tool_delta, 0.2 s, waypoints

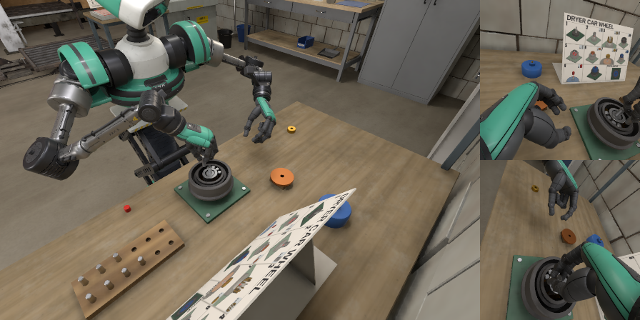R -111 478 533, 0 100 0, 97 0 24, 2, tips 15 37 124, 24 52 125, 6 56 125, -10 42 56, -22 42 51. L 38 478 637, -54 67 -52, -69 0 72, 28, tips 15 -25 124, 24 -68 125, 6 -68 125, -10 -41 66, -22 -40 60. Base. Camera 1471, 0 68 74, 100 0 0

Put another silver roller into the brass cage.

R500500502500500500498t502513496i498494498m500493497r500500500l500500500 L500500500500500500501t500500500i500500500m500501500r500500499l500500500 B500500500
